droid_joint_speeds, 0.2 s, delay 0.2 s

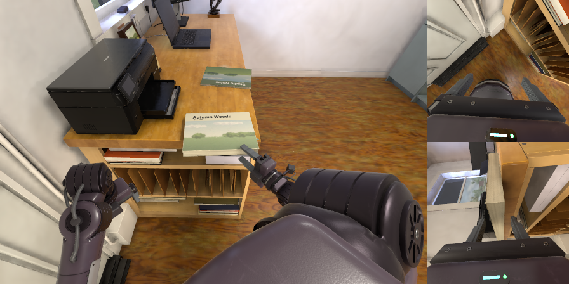R joints -39 -6 46 115 -34 20 -75, 361 -449 799, 99 -12 0, 0 -1 -100, 56. L joints 20 -5 -38 98 6 -109 33, 479 -25 788, 17 1 -98, 1 -100 -1, 110. Torso joints 621. Head -44 46. Camera 111 -57 1333, 50 -48 -72, -69 -72 0

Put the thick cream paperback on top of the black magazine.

[0.30, 0.18, -0.13, -0.18, 0.10, -0.21, -0.02, 0.49, 0.00, 0.00, 0.00, 0.00, 0.00, 0.00, 0.00, 0.00, 0.000, 0.00, 0.00]
